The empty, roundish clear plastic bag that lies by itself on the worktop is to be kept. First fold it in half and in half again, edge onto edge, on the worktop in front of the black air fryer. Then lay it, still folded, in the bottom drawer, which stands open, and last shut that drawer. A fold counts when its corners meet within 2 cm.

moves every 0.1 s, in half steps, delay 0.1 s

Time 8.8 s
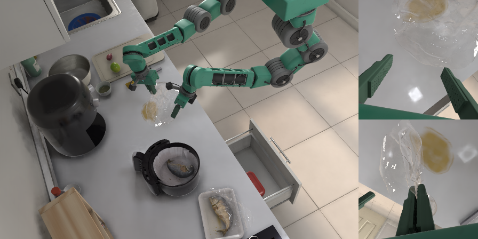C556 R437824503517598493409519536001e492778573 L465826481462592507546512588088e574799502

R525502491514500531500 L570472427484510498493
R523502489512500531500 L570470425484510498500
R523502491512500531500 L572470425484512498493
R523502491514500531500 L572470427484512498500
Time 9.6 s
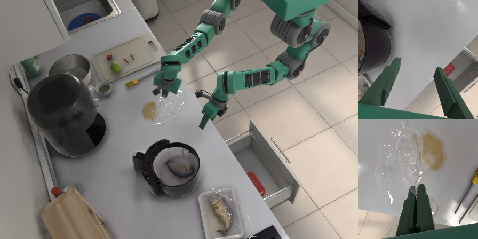C556 R448825499471595511412469535001e509785573 L495813450463593492560530574061e586795508

R521514491514500531500 L570470427484510498493
R519516492512500531500 L570468425484510498500
R521516491512500531500 L566472432486510498500
R525526491514500533500 L541484457490506499500
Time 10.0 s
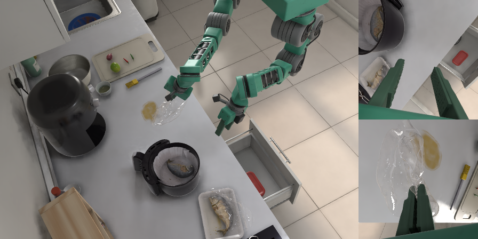C556 R453828497448583520423444531001e516789572 L513806432462591484567539564050e584793510

R527536489514500533500 L514494484
R527542489514500531500e522508483
R527536489511500529510e518504482
R517522492506500517507
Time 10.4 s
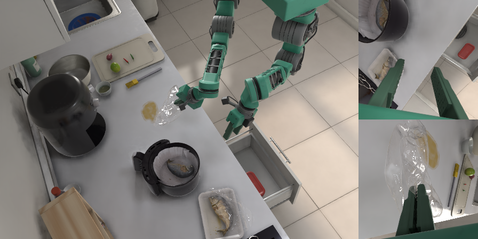C556 R458834495432568528437427525001e520790570 L516804428462591482568541561050e584792510

R508508497501500506512
R502496498
R504496500500500500516
R519484492
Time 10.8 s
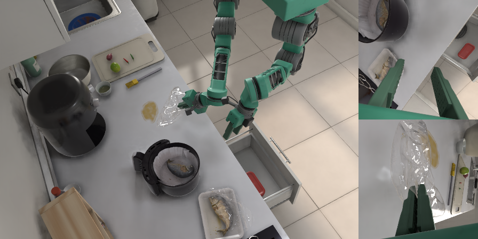C556 R461837494427562529443421523007e522791568 L516804429462591482568541561050e584792510

R535470486
R546462480
R545464485500500498500
R526474499490498487500
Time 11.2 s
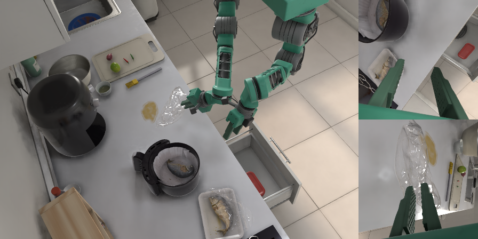C556 R467831491427561529443421523014e524788566 L516804428462591482568541561050e584792510

R502488518481498478500
R491494529477498475500
R491494527477498473500
R493492523477498473500
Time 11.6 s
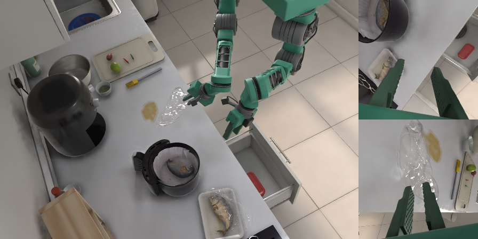C556 R470827494437576518431435532018e523791577 L516804429462591482568541561050e584792510

R493492523477498475500 L494502503500498498500
R493490525477496475500 L461510527503494494500
R495490525477496473500e495506547 L427518549507488489500
R493490523477498473500 L410522559511486487500
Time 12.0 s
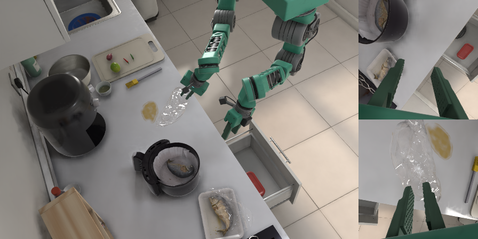C556 R468825499454589502419457540018e522794587 L511806432465592482567537564050e584792508

R493490523477498473500 L407522561511484489500
R495490523477498475500 L409520561509484489500
R495486525477498475500 L411520563511486487500
R495486525477496473500 L409520563511486487500
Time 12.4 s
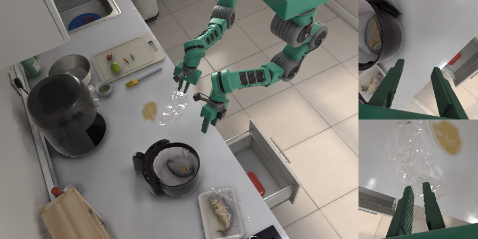C556 R467823504470594487413478544018e521795594 L493810444475596485563527573050e578792502

R494486521477496475500 L411520561511484489500
R498492514486498486500 L411520561511484489500
R500498504495500495500 L411522561509486489500
L411520561509486489500
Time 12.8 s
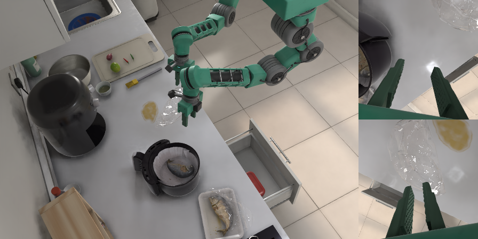C556 R466820508486595472410500543018e522797599 L473815457487599491555515582050e562789496

L409520563511486487500
L409520561511486489500
L414518556511486491500
L448512534507492495500
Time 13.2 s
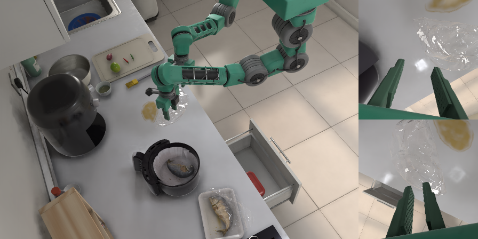C556 R466820508486595472410500544018e522797599 L454819471497600497547504588050e543784494

Le476516499
Re500498500 L502504500500500500500e494524499
hold
hold
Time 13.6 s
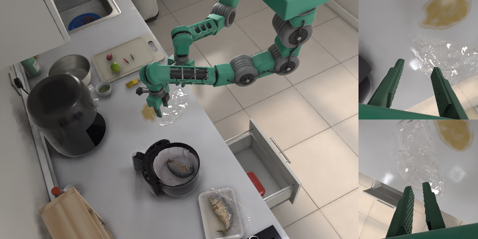C556 R466821508487595472410500544018e522797599 L447821475501600500544500590050e535785494

hold
hold
L502500498
L502502496
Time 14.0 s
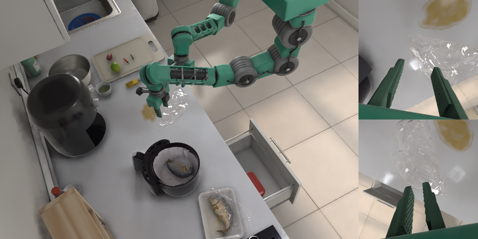C556 R466821508487595472410500544018e522797599 L447821475500600500544500590050e535785494

L500502498
hold
hold
hold
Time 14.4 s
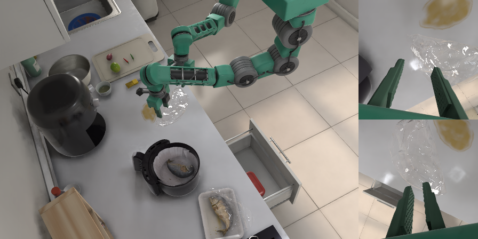C556 R466821508487595472410500544018e522797599 L447821475500600500544500590050e535785494

R491512493500500500492 L500538500
R480524488500500500482 L500576500
R476530487 L502594500
R477526489 L500586500
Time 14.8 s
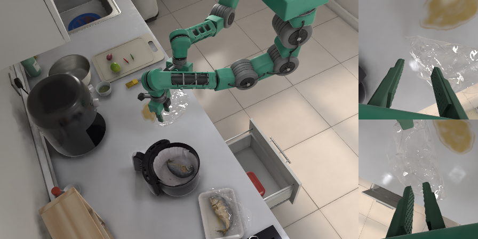C556 R463825506487595472410500544017e520798597 L447834475501600500544500590050e537792494

R485516492 L500572500
L500552502500500502488
R500500500 L503526506
R502504502 L507508509500500500490
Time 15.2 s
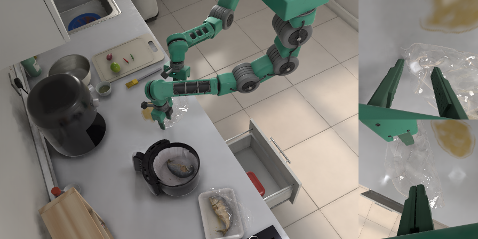C556 R461827505487595472410500544000e519798597 L447846476500600500544500590050e539797495

R503520506 L508502513
R505536509 L506502513
R505544511 L506500513500500500490
R505548511 L505498511500500500490
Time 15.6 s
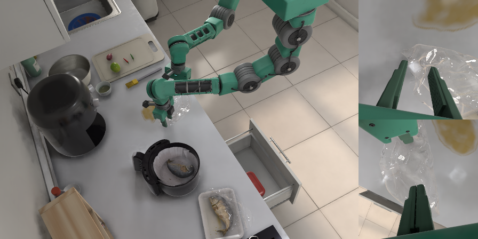C556 R462833507487595472410500544000e521800599 L449846478500600500544500590040e540798496

R508550513 L507500511500500500490
R508548515 L507500511500500500490
R505540511 L505500509500500500490
R500524504 L501498506500500500490
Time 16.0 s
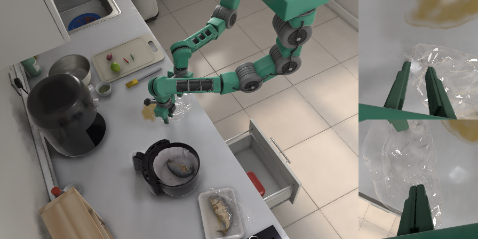C556 R463843509487595472410500544000e523803603 L450846480500600500544500590028e542798497

R500512500 L500498502500500500490
R500498498500500500520e502492502 L500500502500500500490
R497460494494500503500 L502502502500500500490
R490428487487500508540 L500500500500500500490
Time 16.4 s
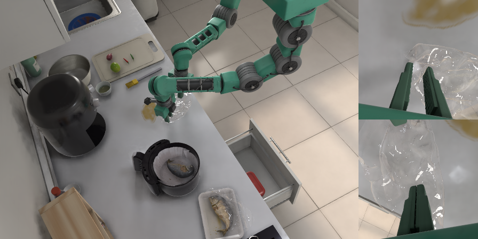C556 R463841509486594470410500544000e524802604 L450845481500600500544500590020e542798497

R482438484485500508500 L500500500500500500490
R474466485487500506540 L500500500500500500490
R470480483489500505540
R472484485489500505540 L500500500500500500492
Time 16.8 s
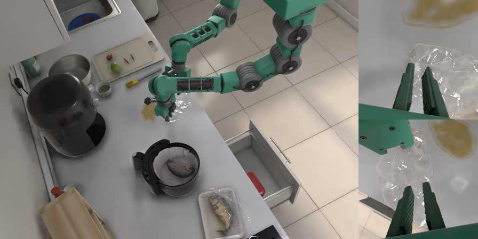C556 R458832505481590461410500544026e523802603 L450845481500600500544500590009e542798497

R483492490493500505533 L500500500500500500495
R494496497 L500500500500500500495
L500500500500500500495
R500500500
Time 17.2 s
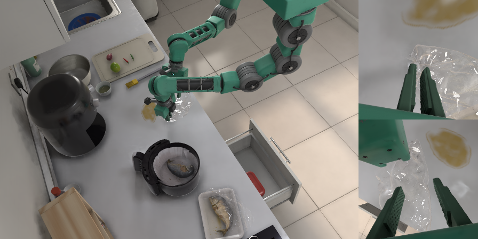C556 R456831504479588458410500544058e523802603 L450845481500600500544500590009e542798497

hold
hold
hold
hold
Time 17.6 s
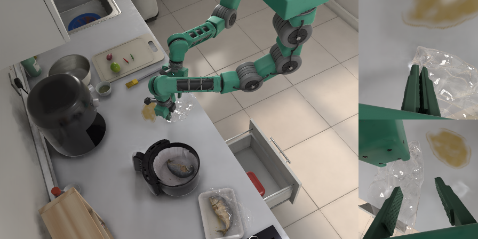C556 R456831504479588458410500544059e523802603 L450845481500600500544500590002e542798497

hold
hold
L500498500
hold
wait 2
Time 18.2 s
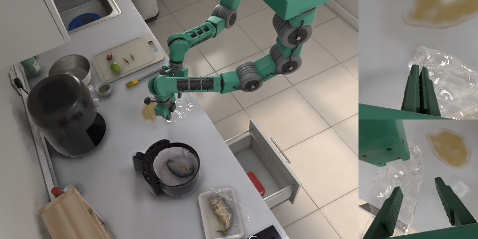C556 R456831504479588458410500544059e523802603 L450845481500600500544500590002e542798497

hold
hold
R502492500504500498500 L496500496500490500500
R504482502505500495500 L491500493500480500500
R504478500507500495500 L489498489500476500500
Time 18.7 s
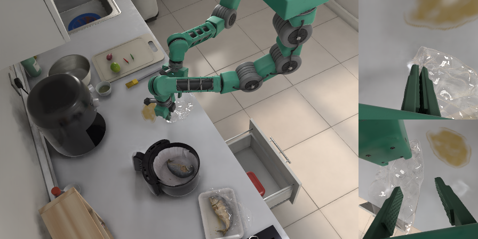C556 R456829504480589459410500544059e523802602 L450845481500600500539500592002e542798497

R504480502509500495500 L489496489500476500500
R504480502510500497500 L491498489500478500500
R504480502508500497500 L489498489500478500500
R504480502507500495500 L489500489500476500500
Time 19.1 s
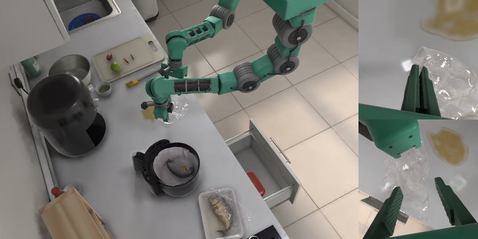C556 R457825505483592465410500544059e520800599 L447845478500600500523500597002e539797496

R504480500507500495500 L491500489500478500500
R504488500506500497500 L493498493500486500500
hold
hold
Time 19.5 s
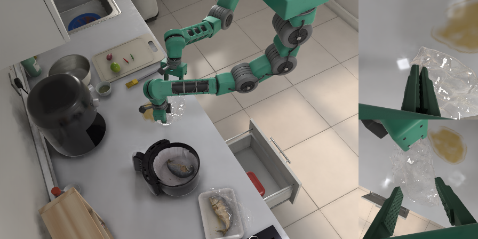C556 R458822505485594469410500544059e518797596 L445845477500600500510500600002e537796495

hold
hold
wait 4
R498506500500500500495
R496534504504500500500
